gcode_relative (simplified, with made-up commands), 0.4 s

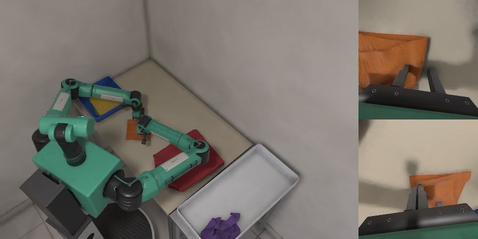R 534 31 36, 21 20 -96, -61 79 3, 2. L 611 155 13, -3 -2 -100, 89 45 -4, 45. Base. Camera -252 -698 1543, 52 33 -79, 53 -85 0

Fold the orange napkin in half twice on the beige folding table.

T1 G91 G1 X0.8 Y-6.7 Z-1.8 A3.9 B0.7 C-2.0 S0.0
T2 G91 G1 X0.0 Y0.0 Z0.0 A0.0 B0.0 C0.0 S45.2
